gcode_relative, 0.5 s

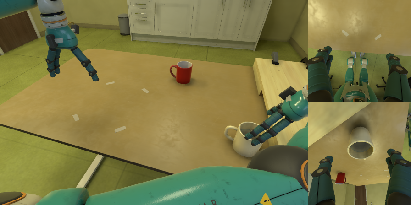R 543 -595 850, 20 37 -91, -88 47 0, 126, tips 0 -75 146, 12 74 147, -12 74 147. L 507 -9 960, 0 0 -100, 0 -100 0, 126, tips 0 75 145, 12 -74 147, -12 -74 147. Camera 105 -394 1239, 74 23 -63, 27 -96 -2

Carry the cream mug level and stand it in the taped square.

T1 G91 G1 X2.1 Y11.0 Z-46.2 A0.1 B0.0 C0.1 S94.8
T1 M100 (thumb) 0.0 15.2 1.4
T1 M100 (index) 0.0 -14.8 0.9
T1 M100 (middle) 0.0 -14.8 0.9
